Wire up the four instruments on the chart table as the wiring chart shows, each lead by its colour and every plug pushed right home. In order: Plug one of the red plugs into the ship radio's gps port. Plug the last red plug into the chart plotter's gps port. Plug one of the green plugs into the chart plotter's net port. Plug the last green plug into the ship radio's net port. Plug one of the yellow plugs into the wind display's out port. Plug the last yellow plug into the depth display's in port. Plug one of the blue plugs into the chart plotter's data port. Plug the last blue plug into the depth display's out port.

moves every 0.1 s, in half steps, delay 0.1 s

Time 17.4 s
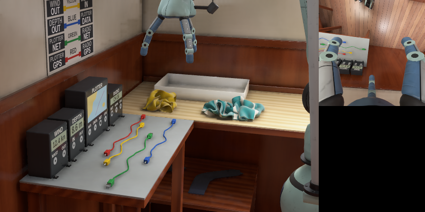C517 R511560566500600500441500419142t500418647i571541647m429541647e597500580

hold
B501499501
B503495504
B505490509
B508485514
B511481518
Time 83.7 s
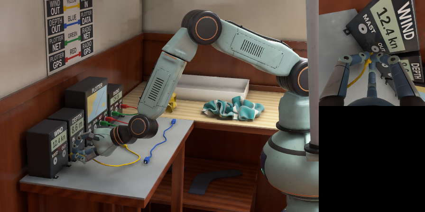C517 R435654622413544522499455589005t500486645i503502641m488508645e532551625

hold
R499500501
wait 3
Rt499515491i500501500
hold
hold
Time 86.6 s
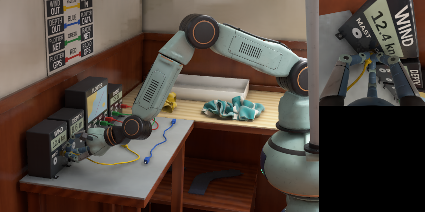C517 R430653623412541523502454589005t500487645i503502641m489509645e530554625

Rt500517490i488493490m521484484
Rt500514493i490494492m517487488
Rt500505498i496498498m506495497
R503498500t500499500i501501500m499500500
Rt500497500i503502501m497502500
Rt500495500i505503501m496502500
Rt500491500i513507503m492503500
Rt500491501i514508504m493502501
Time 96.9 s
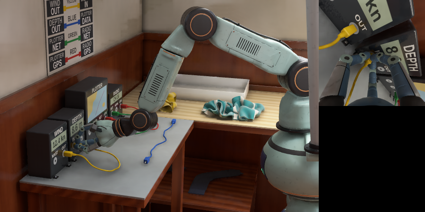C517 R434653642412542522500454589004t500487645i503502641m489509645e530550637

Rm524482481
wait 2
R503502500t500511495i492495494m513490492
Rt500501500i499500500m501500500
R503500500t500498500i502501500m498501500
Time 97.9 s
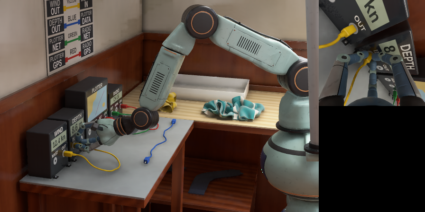C517 R435650641412542521499453589017t500481646i509506642m484513645e531549637

R513476501500476497500i507504503m497499501
R516482504499468496500i506504503
R518484504499464496500i504502502
R523488505500464494500i503501501
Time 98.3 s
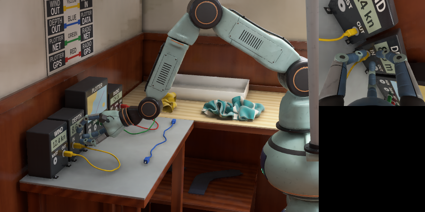C517 R439645641410544504482454587027t500477646i517510646m481512646e535542642

R526492505500464494500
R527494507499462496500
R528496511500462497500
R530496512501462496500
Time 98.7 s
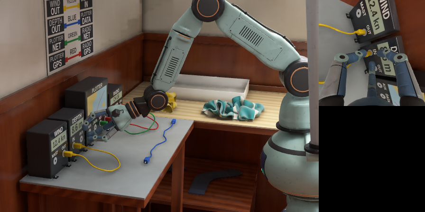C517 R444644641414547481458455579029t500477646i520511647m481512646e538537651

R534498511501462496500
R540500514501462496500
R543502514500464494500
R545502516501462496500
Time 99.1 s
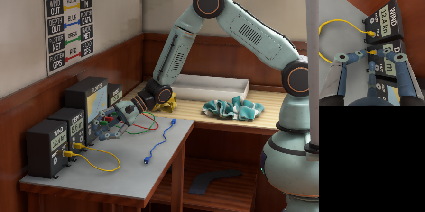C517 R453643643423550459437455564029t500477646i520511647m481512646e540536660

R548504516501462496500
R553506518501462496500
R557506519501462496500
R560508519503462497500
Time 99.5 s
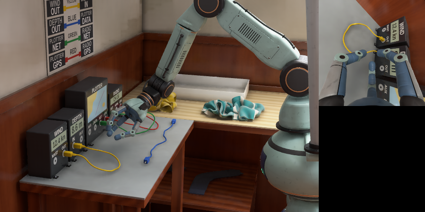C517 R464644646439552441421457543029t500477646i520511647m481512646e542536668

R561510521503464497500
R565512522503462497500
R567512523504462496500
R568514522504462496500
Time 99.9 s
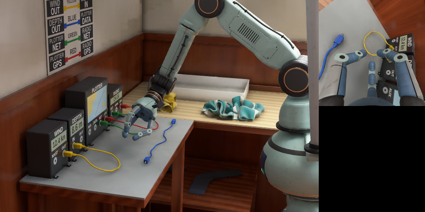C517 R478646650457555428412457520029t500477646i520511647m481512646e544537675

R567516520503464497500
R555516518501470499500
R540516514501476499500
R527514510501486499500
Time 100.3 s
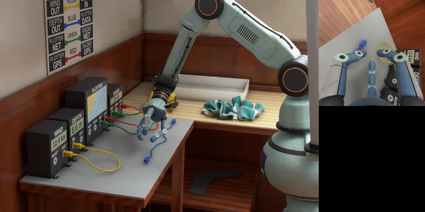C517 R492650654476557422409458498029t500477646i520511647m481512646e545539680

R517510505501492499500
R510504501
hold
R501500499
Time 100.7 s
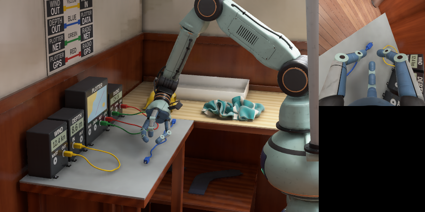C517 R495651655480558421409459492029t500477646i520511647m481512646e545540681

hold
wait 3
R496506487
R491512475
R488520461
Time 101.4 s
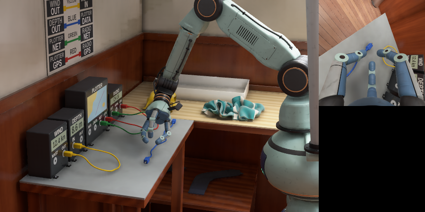C517 R495652653481558421409459492029t500477646i520511647m481512646e544540681

R488526452497498500500
R488534455
R490536465
R494532475500500500500
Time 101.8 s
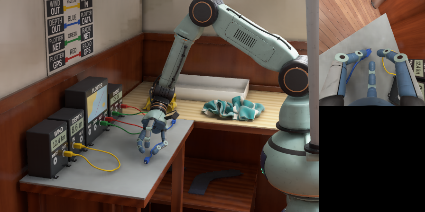C517 R492659644482557420409459492029t500477646i520511647m481512646e540544677

R497526483
R498518490
R499510496t500506500i495497500m504497500
R499506499i496498500
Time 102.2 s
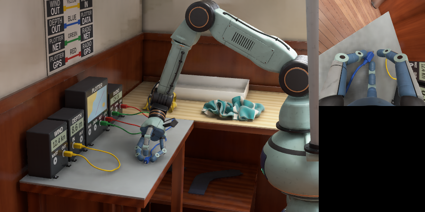C517 R492663641482557420409459492028t500479646i520511647m481512646e537548676

R499506499t500504499i492496497m507495497
R499506499t500509496i486492493m513492493
R499506499t500511495i484491491m515490492
hold
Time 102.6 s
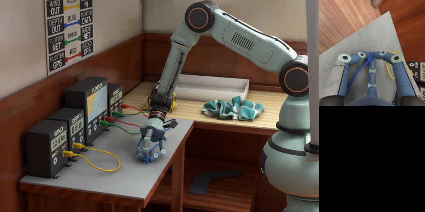C517 R492664640482557420409459492010t500486644i509505643m488509644e536549675

Ri493496496m511490493
R500502500m512489493
Rt500508496
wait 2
R499492501t500514493i487492491m518484486
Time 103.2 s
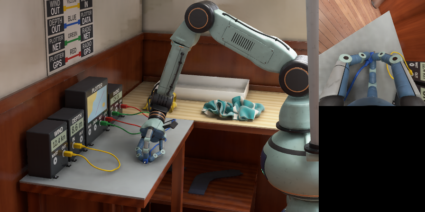C517 R491664640482557420409459492008t500487644i507504642m488510645e536549676

R497480503t500517490i483490487m522482482
R496470504500508500500t500515491i487492491m520483484
R494466509499520501500t500512494i494496496m515486489
R490462516496530501500
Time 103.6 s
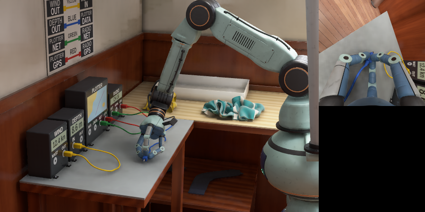C517 R491660641480557420409459494006t500486645i504502640m488508645e538546675

R488462521496534501500
R483468528496536501500
R479474533497538503500
R476478538497538503500t500513493i494497497m515485489
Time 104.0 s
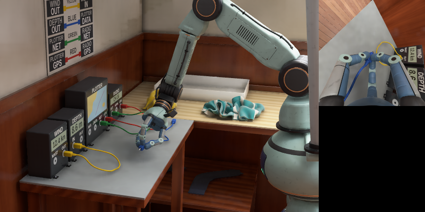C517 R488653645461555426411458517006t500486645i504502641m488508645e543539676

R474482541497538503500
R472488543497538503500
R469490546497538503500
R469492548499536501500t500515492i492496495m517483486
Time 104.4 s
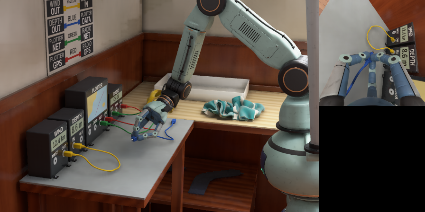C517 R481649655440552439420457542006t500486645i504502641m488508645e546535676

R468494550499538501500t500513493i495497497m514484488
R467498546497538503500t499515491i493496495m517482486
R465502544499538504500t499517490i490494493m520481483
R462504544499538504500t499520488i488493491m522480481
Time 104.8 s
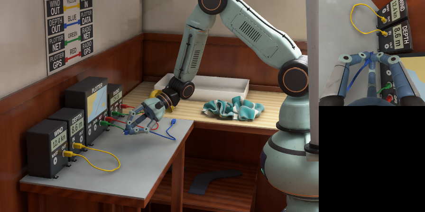C517 R474647666425550457435457563006t500486645i504502641m488508645e547534677

R464506543499538504500t499519488
R465506541500538503500t499519488
R465508539500538503500t499519488i489494492
R465510536501538504500
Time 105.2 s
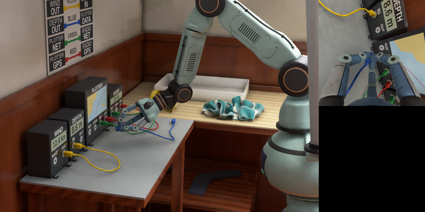C517 R466648676415548479456457579005t500486645i503502641m488508645e545536675

R464512534501540504500t499519488i490494492m522479480
R464512529501540504500
R463514523501538504500
R468512516500532503500t499520488i491494493
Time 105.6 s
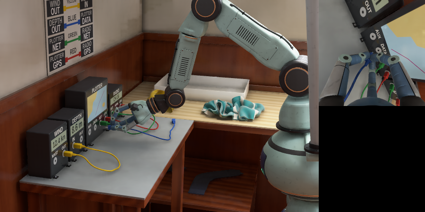C517 R458651684411546504481456588005t500486644i503502640m488508645e540540671

R476510510500524503500
R482508504501516501500
R486506503501510501500t499518490i494496496m519479482
R490504502t499514493i500499500m514481487
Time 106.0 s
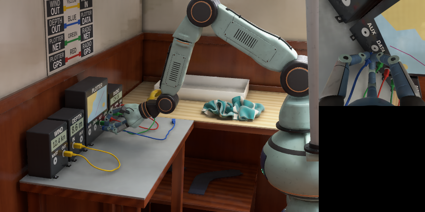C517 R453653688413544520498455590005t500486644i503502640m488508645e536543667

R493502501t499514493
Rt499515492
Rt499515492i499500500
R500500500
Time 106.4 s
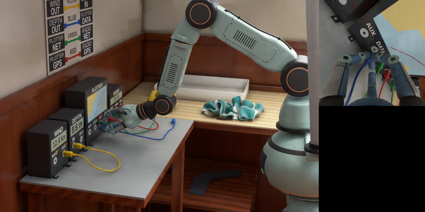C517 R451653688413544522500455589006t500486645i504502641m488507645e536545666

hold
Rt499515491i500500501
Rt499515491
Rt499515491
Rt499515491i500500499m515481486
Rt499515492
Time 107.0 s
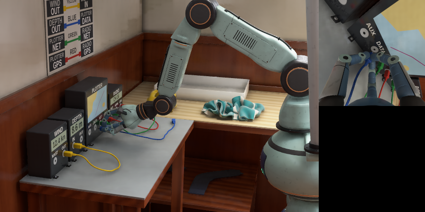C517 R451653688413544522500455589006t500486645i504502642m488507645e536545666

Rt499515492
Rt499515492
R497498500500504497500t499515492
R494496500500508494500t499515491i500499500
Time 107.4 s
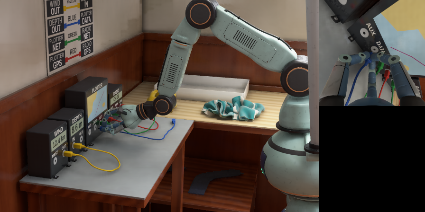C517 R451653688413544522500455589006t500486645i505502641m488507645e536545666

R494496497500506494500t499515491
R493496496499504496500t499515491
R492498500t499515492
R489500503t499515492
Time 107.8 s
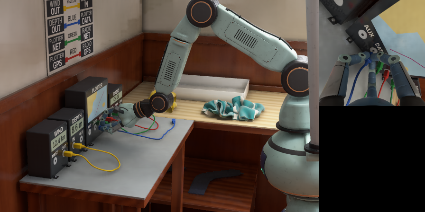C517 R449652688415547525502456590006t500486644i505502641m488507645e536543664

R487502504t499515492
R486500503t498515492
R486498503t498517491i499499499m517481485
R484500504t498519490i496498498m519480483
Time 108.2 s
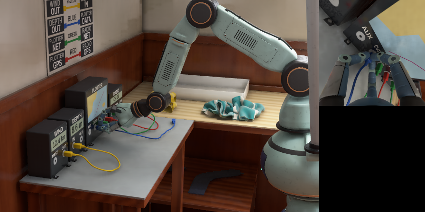C517 R447653688416547525502456590006t500486644i505502641m488507645e535544664

R480500506t498521488i493497496m521478480
R476500505t498521488i493496496m522478480
Rt498520488m521479481
Rt500518490i485492488m524486483
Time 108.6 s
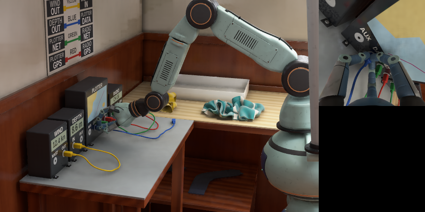C517 R446653689416548525502456590005t500486644i504501641m488507644e535545664

R490500502
R496500501
R500500500
R504500499
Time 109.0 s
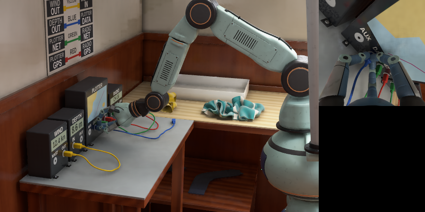C517 R446653689416547525502456590005t500486644i504501641m489508644e535545664

hold
Rt500513493i491496493m517486488
Rt500511495i493496495m515487490
Rt500514493i490495493m518485487
Rt500511494i491495494m515488490
Rt500504498i497498498m505496497
Rt500499500i501501500m499500500
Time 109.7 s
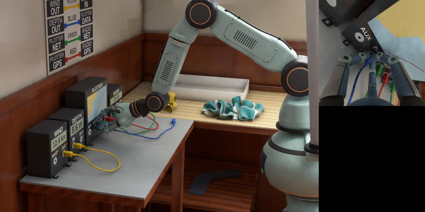C517 R446653689415547525502456590005t500486645i504502641m489509645e535544664

R501500501t500497500i503502500m497501500
Rt500495500i505503501m496502500
Rt500492500i512507503m493503500
Rt500492501i513508505m493502501
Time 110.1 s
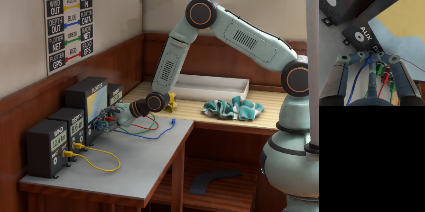C517 R447653689416547525502456590011t500483645i506503641m486510645e535544664

Rt500496501i511507504
Rt500498501i507504503
Ri504502502
R500496500i504502502
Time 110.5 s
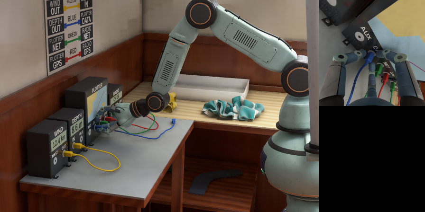C517 R447653689416547525502456590030t500476646i518510645m479512646e535544664

R504482499i505503502
R510470498500504500500i503502501
R514468497500514500500t500504499i495497498m505497498
R517472497500524497500t500510496i486492493m513492494
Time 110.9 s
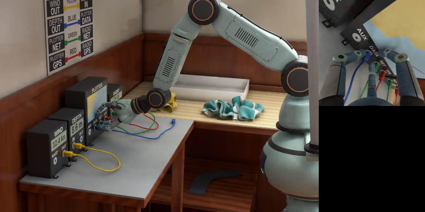C517 R448648689416547528505456590032t500475646i521512647m479512646e537541663

R523478500499532496500t500516493i478488488m520488489
R530484504499536496500t500501500i499500500m501500500
R533488510497538497500t500492504i511506506m490506506
R538492515499538496500
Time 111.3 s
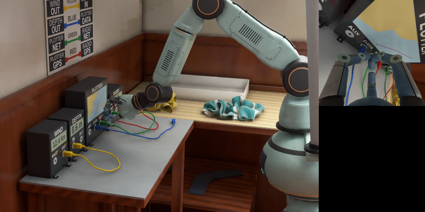C517 R454644690426549545524457587007t500485643i508505641m491505641e539536657

R544496521499538496500
R550500524499538496500
R556502532497540497500
R563502539499540499500
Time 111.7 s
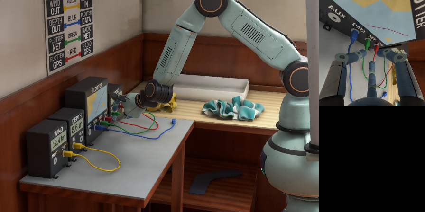C517 R464643695442552563546457578029t500477647i519511647m481511647e541534653

R571504544499538499500
R578506549497538497500
R583508553497538497500
R585510556497536497500
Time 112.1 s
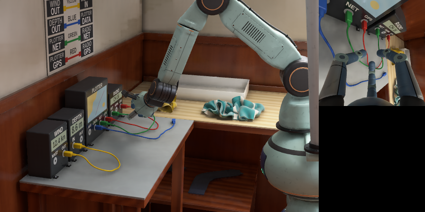C517 R480644705462554575565459563029t500477647i519511647m480511647e542532654

R588510558497534497500
R590512560499534499500
R585516558499532499500
R584518557497530497500
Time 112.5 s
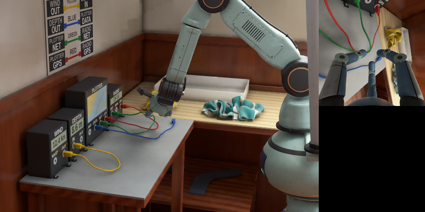C517 R500646717481556581578459546029t500477647i519511647m480511647e544531659

R571516550499526499500
R554516536499520499500
R536514524499512499500
R521510512
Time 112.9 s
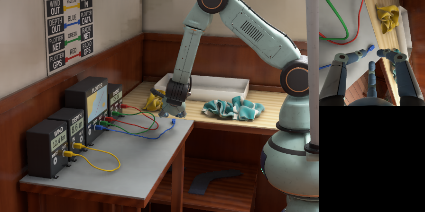C517 R514650727496557582585459533029t500477647i519511647m480511647e545532666

R513506507500502500500
hold
R501500501
hold
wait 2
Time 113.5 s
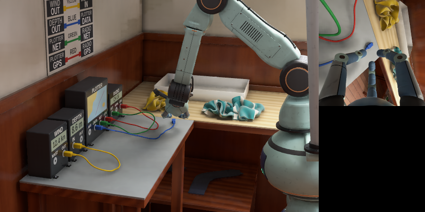C517 R517651728497557582585459532029t500477647i519511647m480511647e545533667

hold
R499506516500498500500
R500514531500494500500
R503522545500490500500
R502528552500486500500
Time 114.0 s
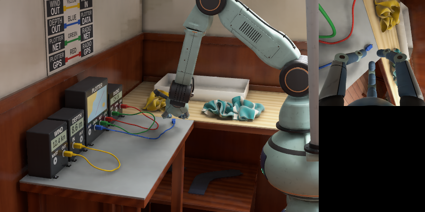C517 R517653733495557582584459535029t500477647i519511647m480511647e544534670

R499534550500486503500
R498538540500488503500
R497534528500492500500
R499526518
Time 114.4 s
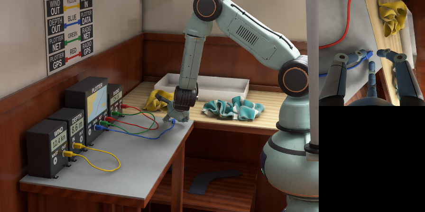C517 R516661742487557581581459542029t500477647i519511647m480511647e543540679

R499518510
R499512504t500506500i495497500m506496500
R500512503t500510501i490494500m509493500
R503510503t500502501i497499499m502497499
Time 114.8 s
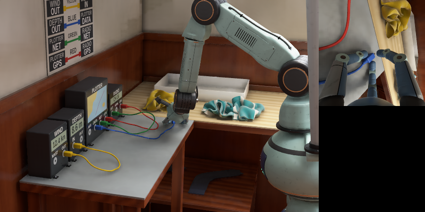C517 R516663744486557581581459543022t500482645i518510647m484511647e542543681

R503508503t500502498i492496495m507494495
R503508503t500505495i489494492m512489490
R503508500t500508495i487492492m514488490
R503508500t500507497i491495495m512489492
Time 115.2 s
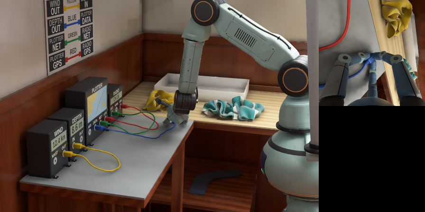C517 R516664745486557581581459543009t500486644i508505642m488510645e542544682

Ri493496497
hold
Ri493495496m512488493
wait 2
R501494499t500513494i486491490m518484486
R501482496499498499500t500516491i482489486m522482482
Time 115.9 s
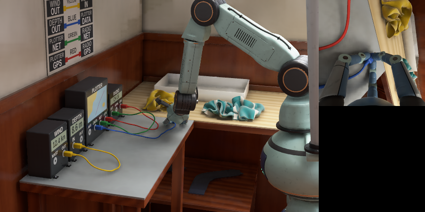C517 R516664745486557581581459542009t500486644i507504642m489510646e542544682

R494466486500490500500t500515492i486492490m520484485
R484458473503482500500t500511494i495498497m515486489
R466454452504472501500i495498498
R450458431504466501500t500512494m514486489
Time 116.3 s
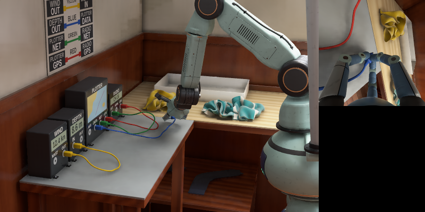C517 R513657740478556580576459550005t500486644i503501640m489509645e545538679

R444468417504468501500t500513493i494498497m516484488
R441480412504470501500t500515491i491496494m518483485
R440488407503470500500t500517490i489495492m520481483
R440488410501472501500t500518489i488494491m521480481
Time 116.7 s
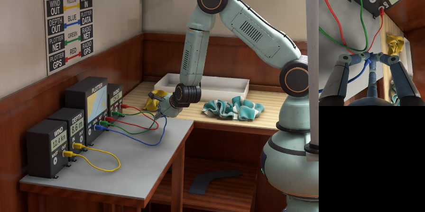C517 R500651722460553574563458565005t500486644i503501640m489509645e545533669

R438488409503474503500t500516491i491495494m519481484
R437492410503474503500t500513494i495498497m515483488
R437494413501474501500t500512494i496498498m513483489
R435496414501476501500
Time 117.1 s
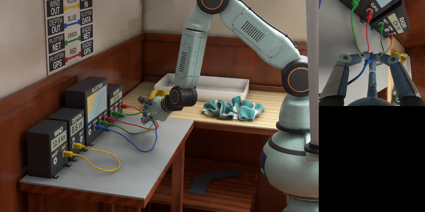C517 R486648702445551566550457575005t500486645i503501640m489509645e543532659

R437500416501476504500t499515492i494497496m516482487
R440502419501474504500t499514493i495498497m515482488
R438504417501472501500t499514492
R434506416501472501500t499516491i493497495m517480485
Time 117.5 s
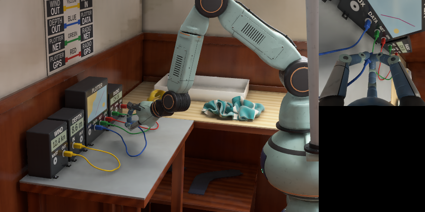C517 R472648684433549555536456582005t500486645i503501640m489508645e540534651

R433508417501472504500t499514492i496498497m515482487
R434510419501470504500t499516491i493497496m517480485
R433516423501466504500t499519489i491496494m520479482
R431520430501464504500t499520488i490495493m521478480
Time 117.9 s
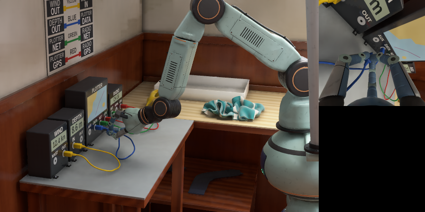C517 R457650665422547541519455587005t500486645i503501640m489508645e537538644

R443520453500470503500t499520488
R460516475500476503500t499520488i491496494
R474510492500484503500t499520488
R483504500499490501500
